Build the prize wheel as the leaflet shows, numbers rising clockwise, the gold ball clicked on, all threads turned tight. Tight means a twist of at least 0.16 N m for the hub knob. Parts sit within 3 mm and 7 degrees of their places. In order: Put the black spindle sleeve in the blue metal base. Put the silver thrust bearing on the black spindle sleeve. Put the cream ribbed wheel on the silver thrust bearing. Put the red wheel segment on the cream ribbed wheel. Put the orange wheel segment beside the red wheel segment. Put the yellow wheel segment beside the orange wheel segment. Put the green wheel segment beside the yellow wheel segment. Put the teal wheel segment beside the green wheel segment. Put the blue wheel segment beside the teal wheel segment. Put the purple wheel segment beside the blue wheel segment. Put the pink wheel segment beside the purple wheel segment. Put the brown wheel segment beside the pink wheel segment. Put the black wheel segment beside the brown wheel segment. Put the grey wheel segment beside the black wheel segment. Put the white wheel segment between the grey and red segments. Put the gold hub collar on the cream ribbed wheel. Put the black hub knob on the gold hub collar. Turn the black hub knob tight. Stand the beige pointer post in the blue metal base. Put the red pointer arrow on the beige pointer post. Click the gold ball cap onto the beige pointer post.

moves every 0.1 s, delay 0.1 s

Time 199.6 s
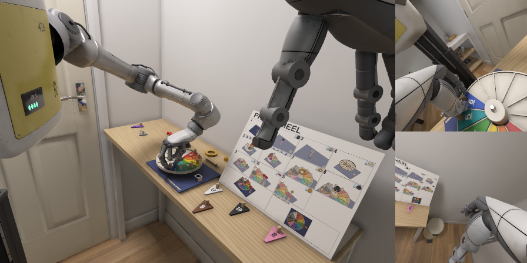C521 R533517308500600500598500517104t509490633i525612635m507613635r489613631e472498231 L480611452486599490588516544020t516468633i525433635m507431635r489455565e440544508

L499497500r500501505
L499494500r500501504
L498488501500499499500t500499500
L496482504500498499500t501496500
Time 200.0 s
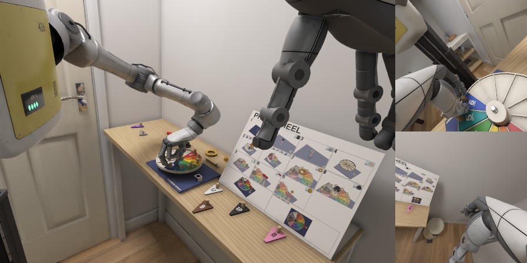C521 R533517308500600500598500517104t509490633i525612635m507613635r489613631e472498231 L480610452487599490588516545023t515472634i525433635m507433635r489456571e440543508

L490481516500491500500t501495500
L481486534500482500500t501496500
L473493548500473500500
L470498554500467500500
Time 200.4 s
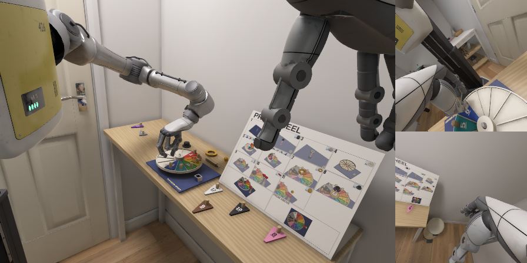C521 R533517308500600500598500517104t509490633i525612635m507613635r489613631e472498231 L476603462489599489579515560017t516467634i525433635m507433635r489456571e431537514

L471501553500464500500
L474502548501464500500e447464512
L476502543501464500500e454462508
L477502541501464500500
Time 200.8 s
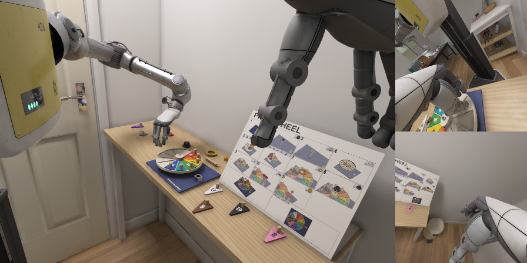C521 R532517308500600500598500517104t509490633i525612635m507613635r489613631e472498231 L465604485497599485533515593017t516466634i525433635m507433635r489456571e402518525

L477502540501464500500
L478501538501464500500
L479501537501464500500
L479502536501464500500
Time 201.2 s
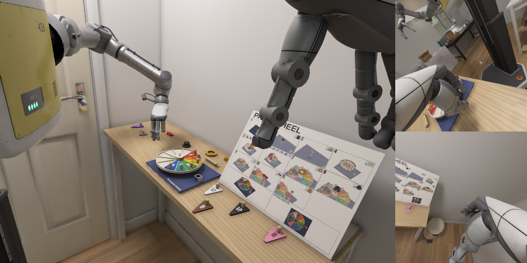C521 R532517308500600500598500517104t509490633i525612635m507613635r489613631e472499231 L458605500503599487488514598017t516466634i525433635m507433635r489456571e391506525

L479502536501464500500
L479502535501464500500
L481501533501466500500e486481495
L483501530500469500500e480491494
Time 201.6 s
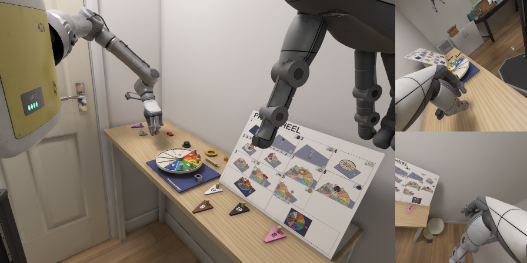C521 R532517308500600500598500517104t509490633i525612635m507613635r489613631e472499231 L451606516509599491440512579017t516466634i525433635m507433635r489456571e383494524

L483501528500470500500e473500493
L481502529500468501500e468502491
L479502533500465501500e467503490
L478501536500464500500e469504490
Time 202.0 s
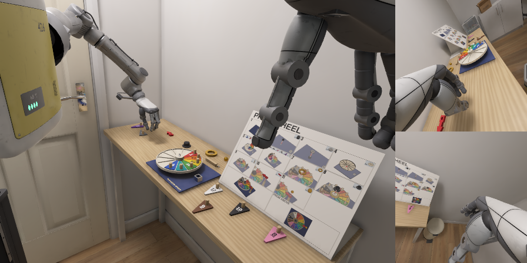C521 R532517308500600500598500517104t509490633i525612635m507613635r489613631e472499231 L445606530510599495411511544017t516466634i525433635m507433635r489456571e373491521

L478502537501464500500e473502490
L479502537501464501500e482500493
L479502538500464501500e491497496
L478502540500464500500
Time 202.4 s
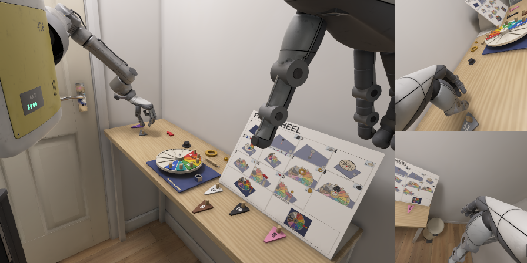C521 R532517308500600500598500517104t509490633i525612635m507613635r489613631e472499231 L437607547510599501401510493017t516466634i525433635m507433635r489456571e362492518

L476502543500463500500
L474503547500464501500e526487508
L474504548500466501500e537487511
L478501544501472500500e535491510
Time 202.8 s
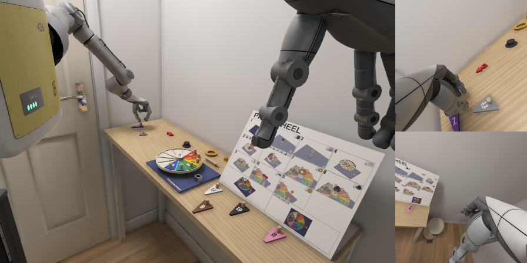C521 R532517308500600500598500517104t509490633i525612635m507613635r489613631e473499231 L427609566508600504417509445017t516466634i525433635m507433635r489456571e366489519

L480500538501478501500e527498508
L485500525501486501500e518500505
L490499513500493501500e511500503
L495498504e508499502
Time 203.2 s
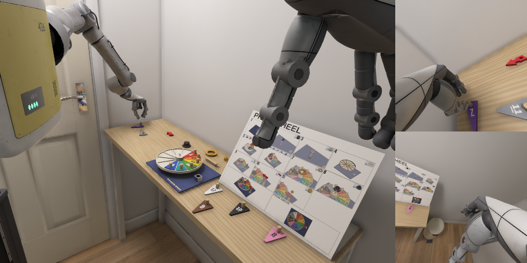C521 R533517308500600500598500517104t509490633i525612635m507613635r489613631e472499231 L421610581506600506436509424017t516466634i525433635m507433635r489456571e376488522

L498498500e504499501
L499498498501500500500e504499501
L498499498
hold
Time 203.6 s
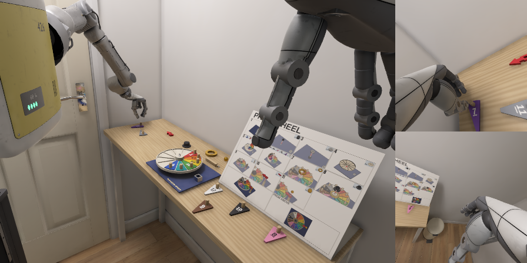C521 R532517308500600500598500517104t509490633i525612635m507613635r489613631e472499231 L421610582506600507436509423017t516466634i525433635m507433635r489456571e378487522

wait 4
L499498498
hold
L499498498
hold
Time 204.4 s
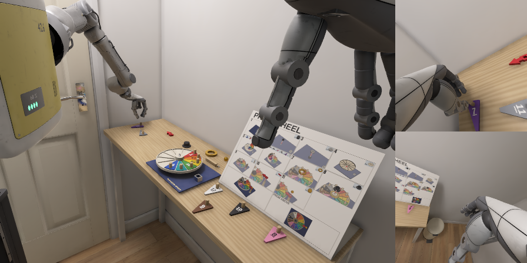C521 R532517308500600500598500517104t509490633i525612635m507613635r489613631e473499231 L421610581506600507436509423017t516466634i525433635m507433635r489456571e378487522

hold
L499506499
L500515498e502514503
L500521498
L501520499500500500500t500499500
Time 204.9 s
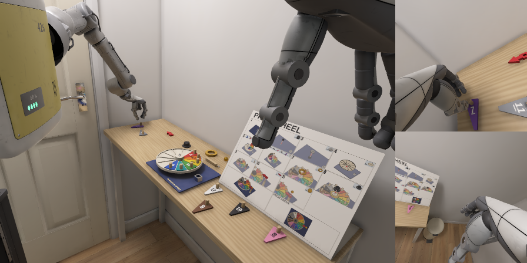C521 R532517308500600500598500517104t509490633i525612635m507613635r489613631e473499231 L420613581506600507436509423017t516466634i525433635m507433635r489456571e378490522

L498517499t501495500i500504500m500504500
L499510498
Lt501495500i500504500m500504500e506503502
Lt501496500i500504500m500504500
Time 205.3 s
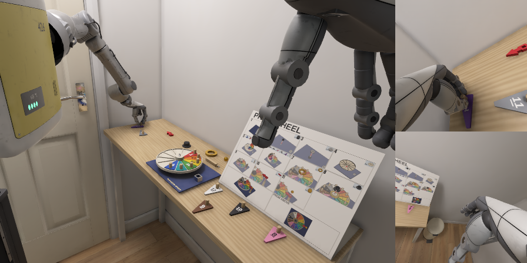C521 R532517308500600500598500517104t509490633i525612635m507613635r489613631e472499231 L421620581506600506436508423010t516463634i525436635m507436635r489456571e378497523

L500498499t501496500i500504500m500504500
Lt500501500i500504500m500504500
Lt500497499i500501500m500500499
Lt501492497i499502499m500502499r500500498
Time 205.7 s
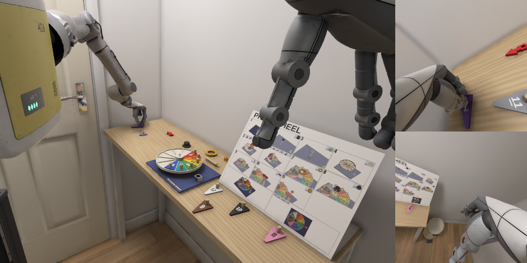C521 R533517308500600500598500517104t509490633i525612635m507613635r489613631e473499231 L421620581506600507436509423006t517461635i526440636m507439635r489456571e380496523

Lt501487496i499503498m499503498r500500497
L499495499t501488496i499504498m499504498r500500497
L499489499500501500500t501489497i499505498m499505498r500500497
L499477499500504500500t500491497m500505498r500500497
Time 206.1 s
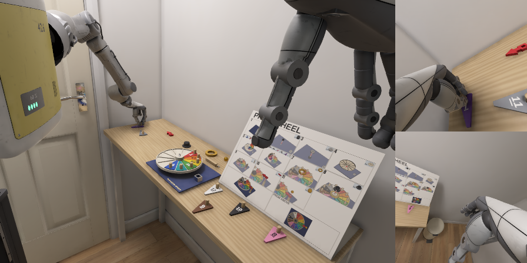C521 R532517308500600500598500517104t509490633i525612635m507613635r489613631e473499231 L421619581506600507436509423003t517458634i526439635m506439635r489456568e380495523

L500466496501509500500t500491497r500500497
L505457487501517499500t500491497r500500497
L512454473501524498500t500491497r500499497
L520467457500531498500t500491497r500499497
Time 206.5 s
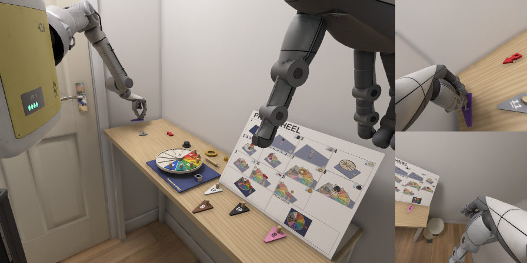C521 R532517308500600500598500517104t509490633i525612635m507613635r489613631e473499231 L421607580506600507427510432002t517458634i526439635m506439635r489456565e381484522

L526484445499536497500t500491497r500499497e512482497
L526497443498538497500t500491497r500499498
L525502446498538497500t500491497
L522504449498539497500t500491497r500498499
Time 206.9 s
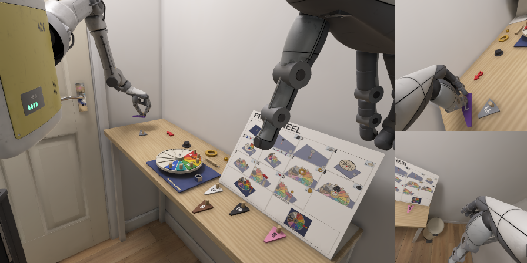C521 R533517308500600500598500517104t509490633i525612635m507613635r489613631e473499231 L431599559511599503404512474002t517458634i526439635m506439635r489455561e387473520

L522502450498539497500t500491497
L521500451497539497500t500491497
L521499453497539497500t499491497
L520499453497539497500t499491497
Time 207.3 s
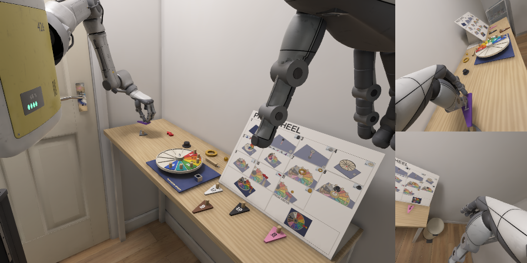C521 R532517308500600500598500517104t509490633i525612635m507613635r489613631e472499231 L440600538513599494405514528002t517458634i526439635m507439635r489453560e385477521

L519499454497538498500t499491497
L518498454497538499500t499491497
L519498453497538499500t499492497
L521497452496539499500t499492497
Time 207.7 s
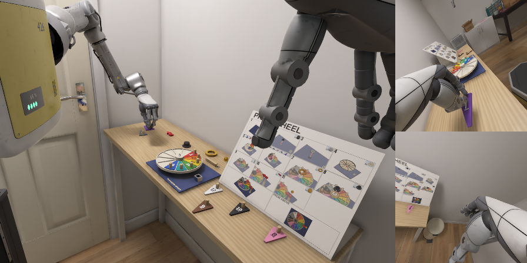C521 R532517308500600500598500517104t509490633i525612635m507613635r489613631e472499231 L447599516508598484439518577002t517458634i526439635m507439635r489453560e381491523

L522497451496539500500t499491497
L523497450497539501500t499491497i499505498
L524497448497539501500t499491497
L526496445497538501500t499491497
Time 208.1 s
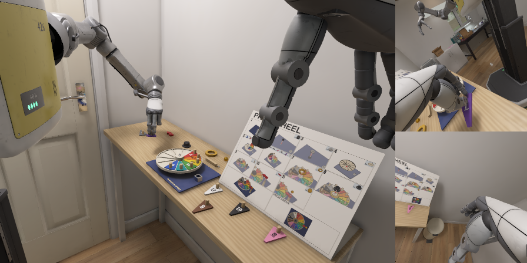C521 R532517308500600500598500517104t509490633i525612635m507613635r489613631e473499231 L454599498498598479482521596003t517458634i525440635m506439635r489453560e387504525

L527496440497538501500t499491497
L528497437498537501500t499491497
L528499436498534501500t499491497
L524503446499526501500t498491497
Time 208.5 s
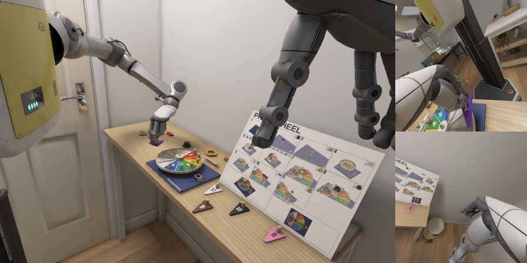C521 R532517308500600500598500517104t509490633i525612635m507613635r489613631e472499231 L463598474485597480533524591002t517458634i526440635m507439635r489453560e408521524

L517509461499517501500t498491498
L508512479499508501500t498491498
L501512492t498491497
L499509499500500499500t498491497
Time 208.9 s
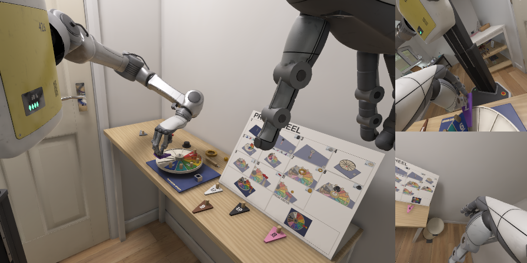C521 R533517308500600500598500517104t509490633i525612635m507613635r489613631e472498231 L469602457478596484556526579003t517458634i526440635m506439635r489453560e426533517

L499505500500500499500t498491497
Lt498491497
Lt498491497
Lt498491497
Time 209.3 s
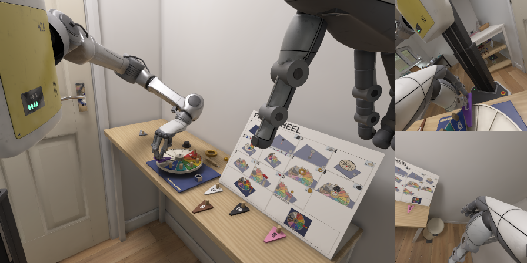C521 R532517308500600500598500517104t509490633i525612635m507613635r489613631e472498231 L469604456479596484556525579002t517458634i526440635m506439635r489453560e427535517

Lt498491497
Lt498491497
Lt498491497
L499500500t498491497
Lt498491497
Lt498491497
Lt497491497
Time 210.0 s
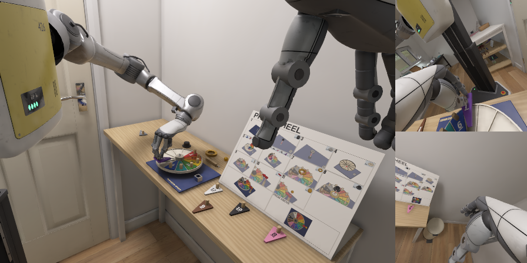C521 R533517308500600500598500517104t509490633i525612635m507613635r489613631e472498231 L469604456479596484556525579002t517458634i526440635m506439635r489453560e427535517

Lt497491497
L499500501t497491497
Lt497491497
Lt497491497
Lt497491497
Lt497491497
L500501500500502500500t497491497
L501508500499506500500t497491497
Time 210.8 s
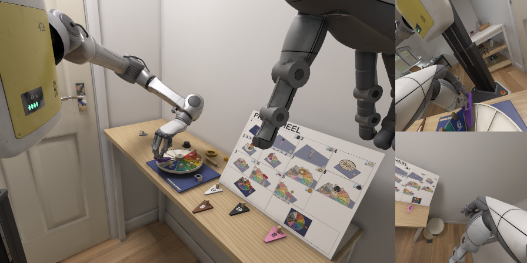C521 R533517308500600500598500517104t509490633i525612635m507613635r489613631e472498231 L469605457479596484557525579002t517458634i526440635m506439635r489453560e427535517

L502512500499508500500t497491497
L502511501499506500500t497491497
L503506502t497491497
L504503505t497491497
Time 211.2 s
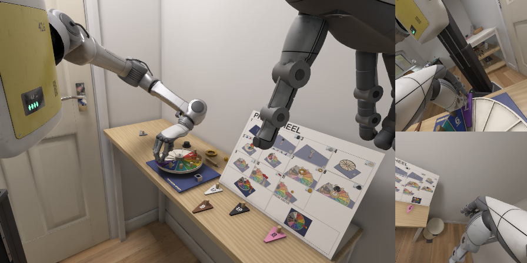C521 R533517308500600500598500517104t509490633i525612635m507613635r489613631e472498231 L471609457477596484563527573002t517458634i526440635m507439635r489453560e430538514

L505501506501500499500t496491497
L504500505502500498500t496492497
L502501502504500496500t496492497
L498503498507500492500t496492497
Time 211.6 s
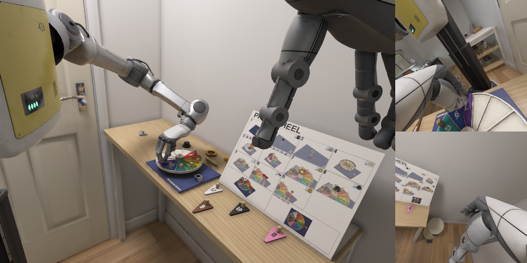C521 R532517308500600500598500517104t509490633i525612635m507613635r489613631e472498231 L473610459479597486564524573002t517458634i526440635m507439635r489453560e431538514

L495504496508500491500t498495498i499503499m500503498
L495502498505500494500t500499500i500501500m500501500
Lt500501500i500499500m500499500
L499500500m500499500
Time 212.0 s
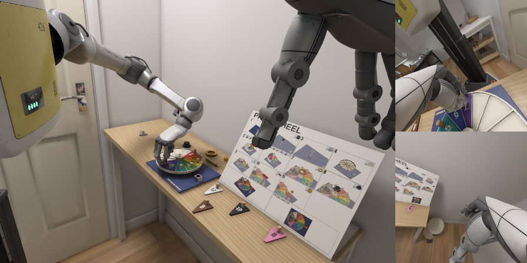C521 R532517308500600500598500517104t509490633i525612635m507613635r489613631e472498231 L472611459489599494565511575004t517459634i526439635m507439635r489453560e429535516

Lt500501500i500499500m500499500
Lt500501500i500499500m500499500
Lt499505500i500496500m500495500
Lt499506500i500495500m500495500
hold
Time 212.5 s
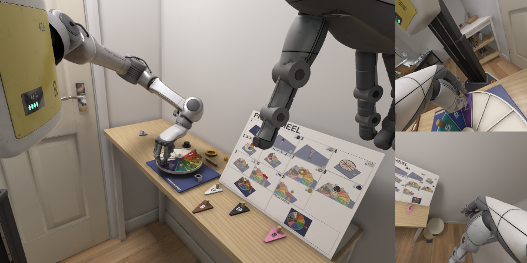C521 R533517308500600500598500517104t509490633i525612635m507613635r489613631e472498231 L472611459489599494565512575008t517460634i526437635m506436635r489453560e429535516

L499498500t499504500i500500499m500499500
L499495500i500502500m500501500
L499491500
L499486500r500501502
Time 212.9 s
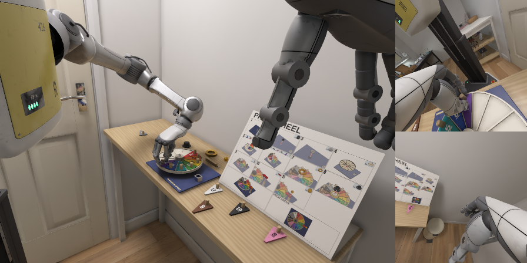C521 R533517308500600500598500517104t509490633i525612635m507613635r489613631e472498231 L472611459489599494565512575016t516465634i526434635m506433635r489453560e429535516

L499479500i500499500r500503506
L499470500r500503507
L499462500r500502507
L500455500r500501505
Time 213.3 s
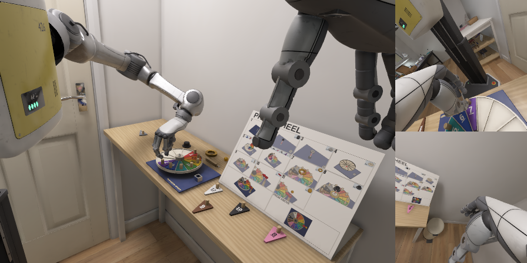C521 R533517308500600500598500517104t509490633i525612635m507613635r489613631e472498231 L472602459489599494565512575016t516466634i526434635m506434635r489456565e428531518

L499456500
L499466499r500500502
L499479500
L499491500m500499500
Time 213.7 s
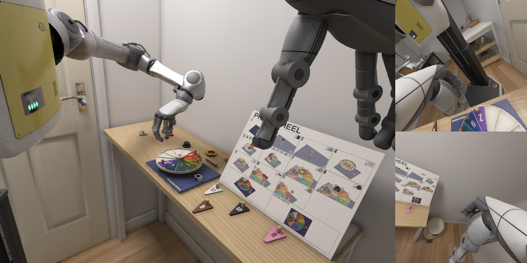C521 R532517308500600500598500517104t509490633i525612635m507613635r489613631e472498231 L472585458489599494565511575016t516466634i526434635m506434635r489457570e427522520

hold
hold
hold
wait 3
L500499499
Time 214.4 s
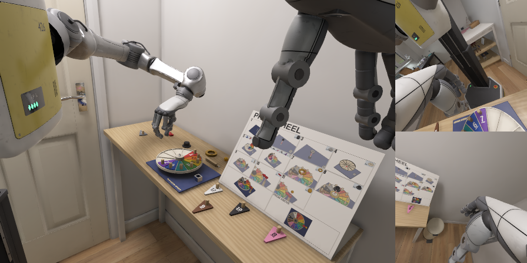C521 R532517308500600500598500517104t509490633i525612635m507613635r489613631e472498231 L472583459489599494565512575017t516466634i526434635m506433635r489457571e427521521

L502499496498499500500
L506498489496496499500
L512497480492492498500e505505498
L519494470488488498500e507506497
